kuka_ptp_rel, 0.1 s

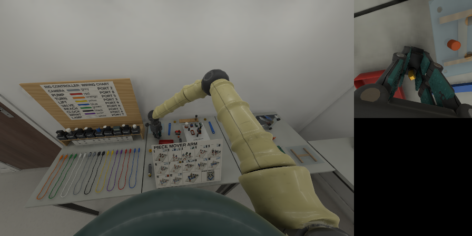R joints 98 2 43 82 -71 -46 10, 747 103 33, 0 0 -100, 86 -51 0, 19. Torso joints 776. Base. Head -5 45. Camera 132 -7 847, 70 -6 -71, -9 -100 0

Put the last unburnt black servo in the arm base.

PTP_REL {A1 1.14, A2 0.47, A3 0.59, A4 0.88, A5 0.43, A6 -0.75, A7 -0.05}
GRIP(0.0)
